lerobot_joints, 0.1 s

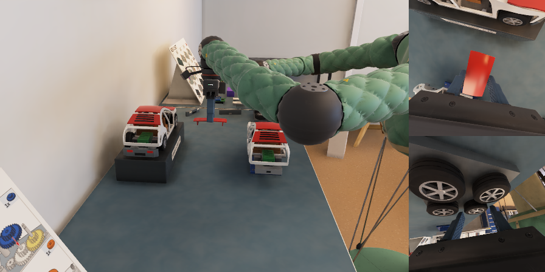R joints 66 48 -74 119 -64 77 -69, 562 -70 891, -48 52 -71, -73 -68 0, 58. L joints 86 54 -81 110 85 -105 69, 729 308 975, -4 17 -98, 23 -96 -17, 49. Torso joints 606. Camera 418 1312 1336, 29 -88 -38, -95 -32 1
{"right_j1.pos": 65.6, "right_j2.pos": 48.4, "right_j3.pos": -73.5, "right_j4.pos": 118.6, "right_j5.pos": -64.3, "right_j6.pos": 77.0, "right_j7.pos": -68.6, "right_grip.pos": 52, "left_j1.pos": 85.6, "left_j2.pos": 54.3, "left_j3.pos": -80.9, "left_j4.pos": 110.2, "left_j5.pos": 85.1, "left_j6.pos": -105.0, "left_j7.pos": 68.6, "left_grip.pos": 44, "t1.pos": 605.6}

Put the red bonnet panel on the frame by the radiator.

{"right_j1.pos": 65.4, "right_j2.pos": 48.4, "right_j3.pos": -73.7, "right_j4.pos": 118.5, "right_j5.pos": -64.5, "right_j6.pos": 76.9, "right_j7.pos": -68.8, "right_grip.pos": 52, "left_j1.pos": 87.6, "left_j2.pos": 54.9, "left_j3.pos": -81.9, "left_j4.pos": 113.0, "left_j5.pos": 87.3, "left_j6.pos": -105.3, "left_j7.pos": 71.1, "left_grip.pos": 39, "t1.pos": 608.8}
